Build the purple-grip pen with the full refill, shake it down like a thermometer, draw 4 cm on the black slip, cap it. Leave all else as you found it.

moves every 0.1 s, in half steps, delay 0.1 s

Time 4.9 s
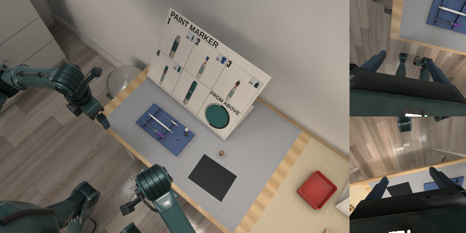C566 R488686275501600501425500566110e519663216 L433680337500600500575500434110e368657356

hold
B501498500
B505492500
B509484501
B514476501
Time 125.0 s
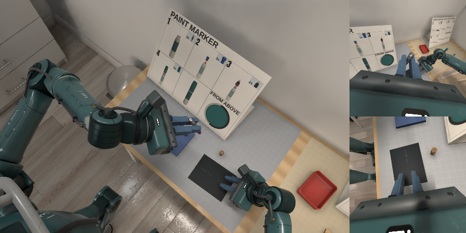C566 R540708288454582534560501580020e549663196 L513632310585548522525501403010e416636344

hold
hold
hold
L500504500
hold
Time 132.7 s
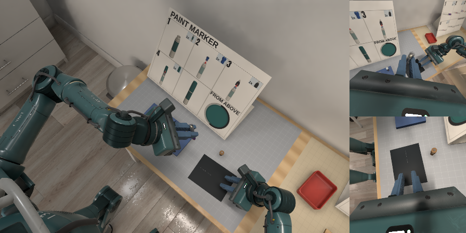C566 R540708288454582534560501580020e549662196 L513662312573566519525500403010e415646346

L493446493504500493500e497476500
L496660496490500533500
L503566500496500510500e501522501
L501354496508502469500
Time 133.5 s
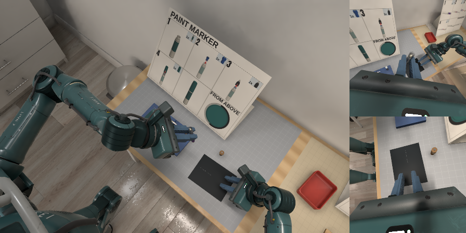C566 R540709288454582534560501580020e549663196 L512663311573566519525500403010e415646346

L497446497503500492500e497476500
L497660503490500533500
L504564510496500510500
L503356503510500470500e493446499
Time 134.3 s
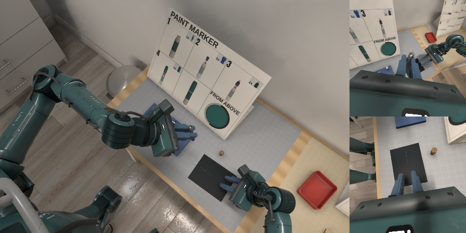C566 R540709288454582534560501580020e549662196 L512663313573566519525500403010e415647346

L500448497504500493500e501476499
L497658503490500533500
L503558508496500510500e499522501
L501352499510500470500
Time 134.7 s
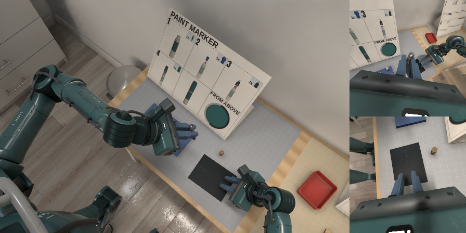C566 R540709288454582534560501580020e549662196 L513663313573566519525500403010e415647346

L494446492504500493500e501474499
L493652493490500533500
L501556499496500510500e503518500
L503348494508500469500
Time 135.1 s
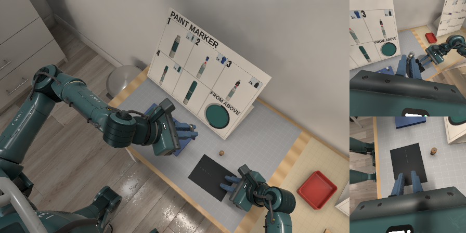C566 R540709288454582534560501580020e549662196 L512663313573566519525500403010e415647346

L499446490504500493500e501474499
L499654493490500533500
L504558499496500510500
L500350494508500469500e499442496
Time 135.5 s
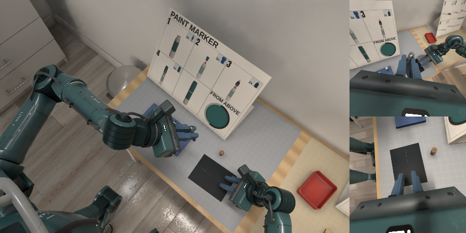C566 R540709288454582534560501580020e549663196 L513663312573566519525500403010e416647345

L493446496504500493500
L496654504490500533500e499552504
L506558511496500510500
L503340503508500469500
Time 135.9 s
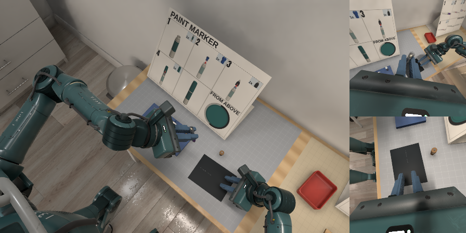C566 R540709288454582534560501580020e549662196 L513663312573566519525500403010e416646346

L492442494504500493500e497474500
L489658497492500534500
L500564506496500510500
L504360499507500470500e497448497
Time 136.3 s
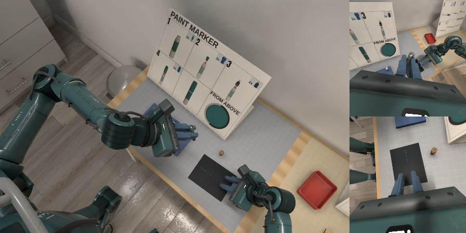C566 R540709288454582534560501580020e549662196 L512662312573566519525500403010e415647346

L500452497503500492500
L499662501492500531500
L504564510497500508500e499524501
L503328503511500466500
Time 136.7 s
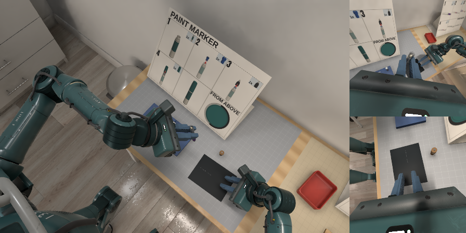C566 R540709288454582534560501580020e549662196 L513664313573565519525500403010e415647346

L497296494511500463500
L500418497504500484500
hold
hold
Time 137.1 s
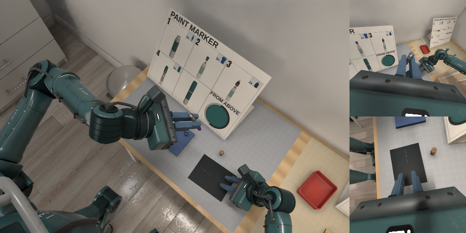C566 R540708288454582534560501580020e549662196 L513633312585547522525501403010e415638345

L493654499492500531500e496552507
L487756499484500552500
L493584501496500516500e497530503
L501346501510500470500
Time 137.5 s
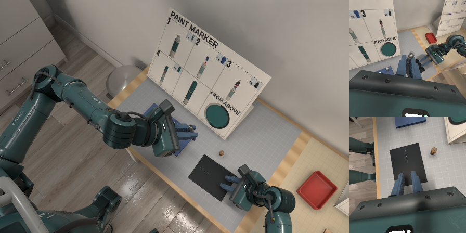C566 R540709288454582534560501580020e549662196 L512664312573565519525500403010e414647346

L496444499503500492500e497474500
L492652500490500533500
L497556506496500510500
L499350501508500469500e493444499
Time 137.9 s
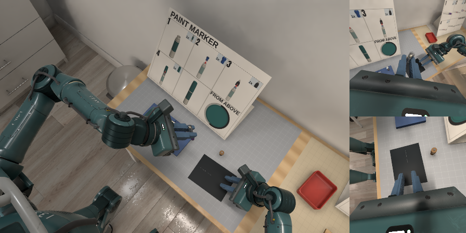C566 R540709288454582534560501580020e549662196 L511664313573566519525500403010e414648346

L497450500503500492500
L499660504490500533500
L508562508496500510500e503522500
Re500502500 L508352500510500470500
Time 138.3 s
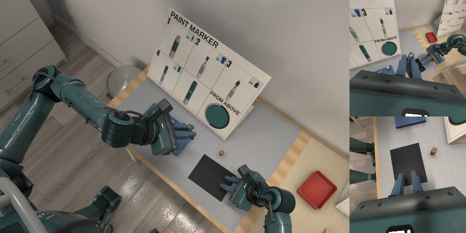C566 R540709288454582534560501580020e549662196 L512665314573566519525500403010e414648346

L503446494504500493500e504474499
L500656494490500533500
L504556499496500510500e503520500
L501346490508500469500
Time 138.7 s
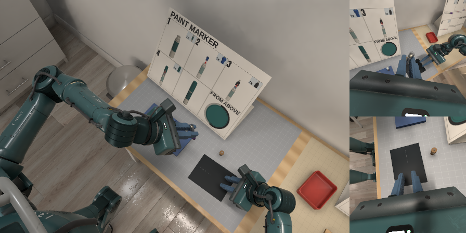C566 R540708288454582534560501580020e549662196 L513665313573566519525500403010e415648346

L492440486503500492500e501470499
L487650493490500533500
L496554507497500508500
L500352508510500470500e487446501
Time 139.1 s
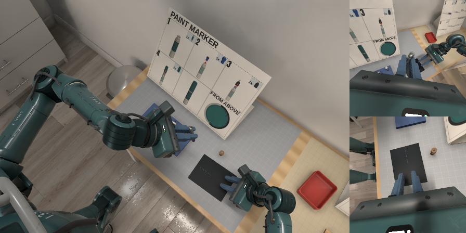C566 R540708288454582534560501580020e549662196 L512664312573565519525500403010e415648346

L494448506503500494500
L492652506490500533500
L501552510496500510500e497518503
L504350501510500470500
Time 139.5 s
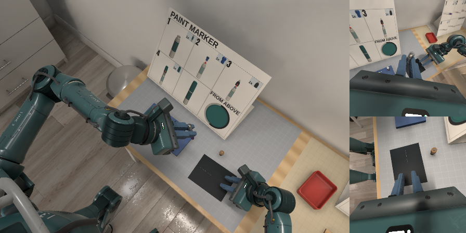C566 R540708288454582534560501580020e549663196 L511663314573565519525500403010e413648347

L500450494504500493500
L499660496490500533500e507556499
L504558504496500510500
L501346499508500469500
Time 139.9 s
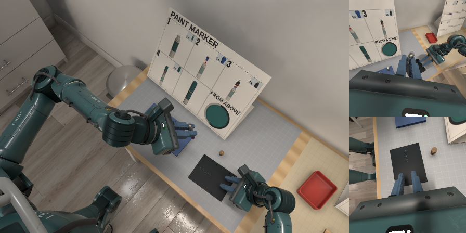C566 R540709288454582534560501580020e549662196 L512664314573565519525500403010e414647346

L496444490503500494500e500474500
L497654492490500533500
L506556497496500510500
L504350493510500470500e501442496
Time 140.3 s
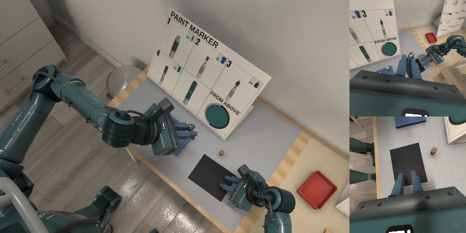C566 R540709288454582534560501580020e549663196 L512663313573566519525500403010e415648346

L499440490504500493500
L497656494490500533500e507552501
L497554506496500510500
L489346503508500469500
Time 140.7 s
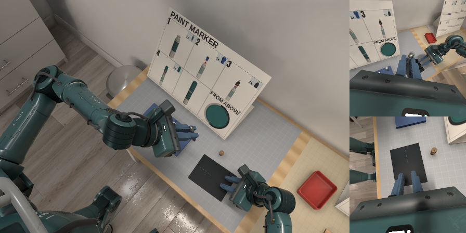C566 R540709288454582534560501580020e549662196 L513663312573565519525500403010e415647346

L484444496503500492500e487476504
L490660499492500534500
L500564506497500511500
L500350500507500470500e493442499
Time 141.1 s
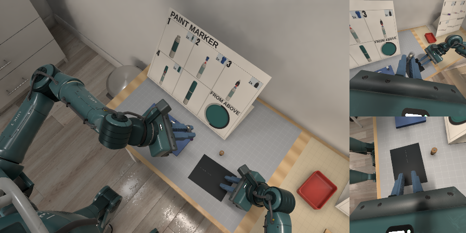C566 R540709288454582534560501580020e549663196 L511662312573565519525500403010e414647346

L499448499501500493500
L507654504490500533500
L514556511497500508500e507522499
L504348507510500470500
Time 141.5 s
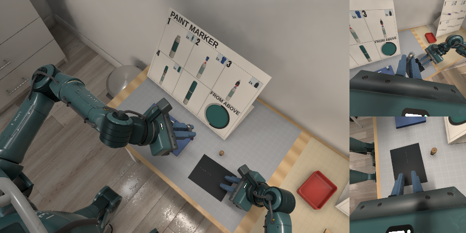C566 R540709288454582534560501580020e549662196 L512662313573566519525500403010e415647346

L492450503504500493500
L490666507490500533500e496562504
L501564510496500510500
L503350500507500470500e493442499
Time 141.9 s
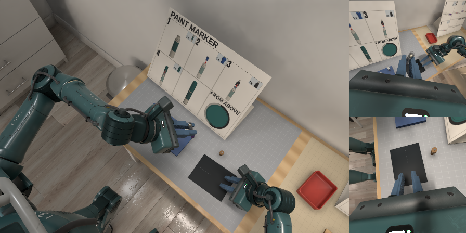C566 R540709288454582534560501580020e549663196 L511663315573565519525500403010e413648347

L497442489504500493500
L499652487490500533500
L507556496496500510500e506520500
L507322499510500465500
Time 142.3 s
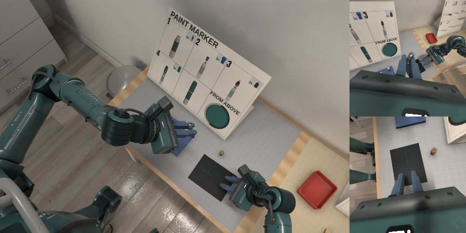C566 R540709288454582534560501580020e549663196 L512663313573566519525500403010e414647346

L499292496513500462500
L499414499
hold
hold
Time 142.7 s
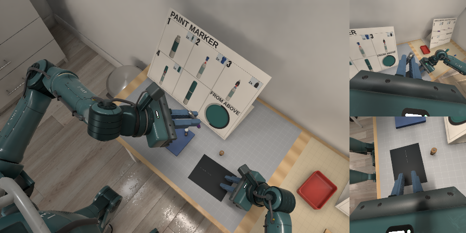C566 R540708288454582534560501580020e549663196 L513631313585548522525501403010e414637345

hold
L501502501500500500500
L503586500496500516500e500528506
L503736500486500545500
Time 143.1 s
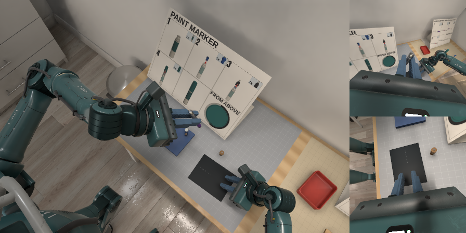C566 R540708288454582534560500580020e549663196 L513632313585548522525501403010e415639346

L499686499
L496428496504500484500e494470500
L493360496510500473500
L492576500496500518500
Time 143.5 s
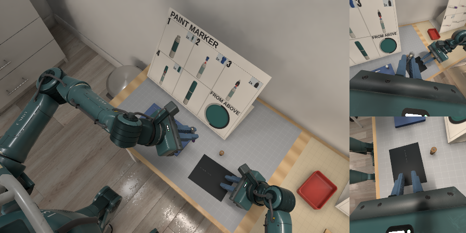C566 R540708288454582534560501580020e549662196 L513644313581554521525500403010e414641346

L499640513490500527500
L497426511504502484500e486474503
L492358500508500475500
L496572493496500518500
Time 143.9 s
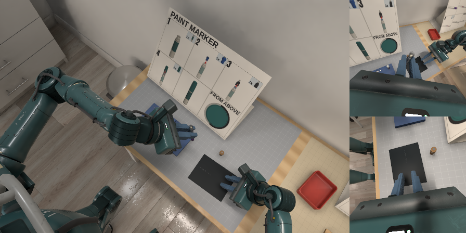C566 R540708288454582534560501580020e549663196 L512643315582554521525500403010e413641346

L507634499490500527500
L504414501506500483500e499464499
L499354499508500475500
L501576499494500520500
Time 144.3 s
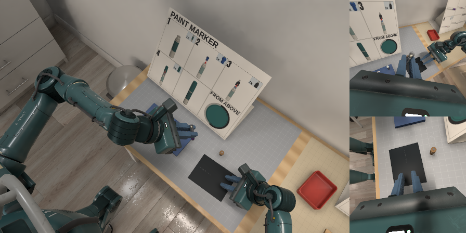C566 R540708288454582534560501580020e549662196 L512641314582553521525501403010e414639346

L510644504490500527500
L506436503504500484500e496476499
L496370496508500475500
L494584494496500518500
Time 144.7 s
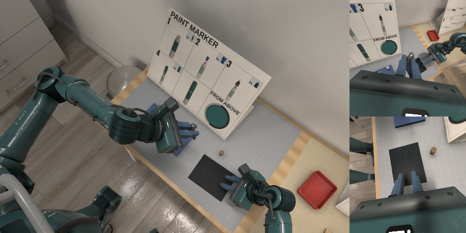C566 R540708288454582534560500580020e549663196 L513641314582553521525500403010e414640346

L501650501492500528500
L499436499504500484500e494476500
L493372493508500475500
L494584494494500520500
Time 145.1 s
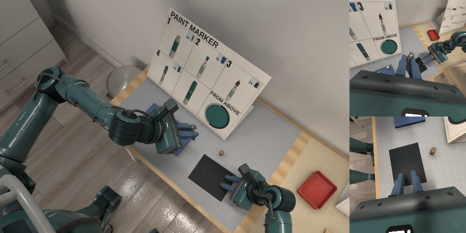C566 R540708288454582534560500580020e549663196 L512642314582554521525500403010e414640346

L503642506490500527500
L503422508504500484500e494470500
L496360501
L496574496496500518500
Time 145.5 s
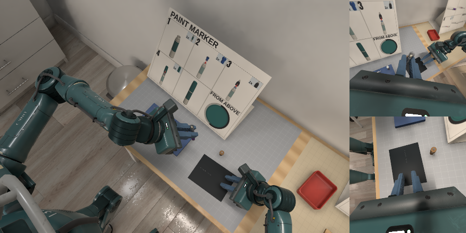C566 R540708288454582534560501580020e549662196 L512642314582554521525500403010e414640346

L507646501490500527500
L511434500504500484500e504472496
L506374494508500475500
L503584494496500518500
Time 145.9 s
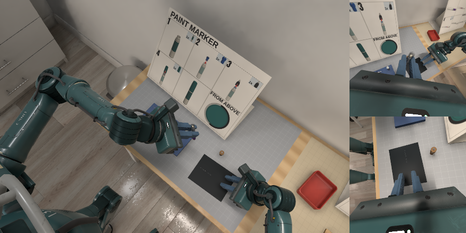C566 R540708288454582534560501580020e549662196 L514642314582554521525501403010e415640346

L506648503492500528500
L501434501504500484500e494474500
L493370496508500475500
L494580494493500518500
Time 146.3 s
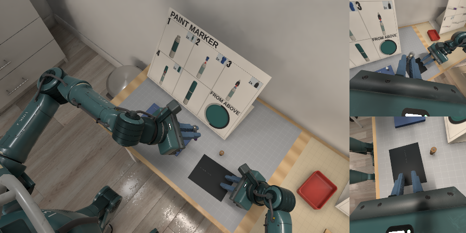C566 R540708288454582534560501580020e549663196 L514643314582553522525501403010e415641346

L503642503490500527500
L499424504504500484500e494470500
L487360499508500475500
L484582493494500520500
